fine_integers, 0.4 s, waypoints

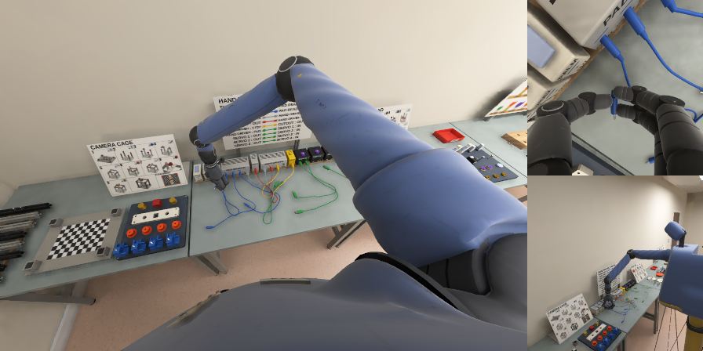R 748 116 44, 0 0 -100, -73 -68 0, 2, tips 0 -15 159, 15 6 161, -15 12 160. Base. Head -12 52. Camera 132 -18 875, 60 -13 -79, -21 -98 0
74800,11646,4426,-28764,12581,2,203,0,-1533,15912,1517,603,16104,-1517,1236,15968,0,0,0,-2084,9072

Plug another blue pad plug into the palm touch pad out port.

73383,11978,5945,-26499,16814,28,0,0,-445,15288,1517,-399,15554,-1517,434,15568,-4,12,-2,-2079,9071
